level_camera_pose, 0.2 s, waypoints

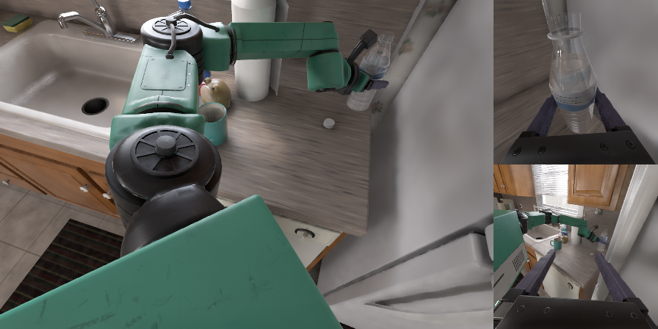R 269 176 -23, -35 19 92, 94 1 35, 80. L 326 389 543, 75 41 52, 58 -3 -81, 61. Camera 541, 0 82 57, 100 0 0
R567544244465519592594501535080 L582597386575541552558497419061

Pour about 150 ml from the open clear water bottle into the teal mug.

L574595382577541549557491419051
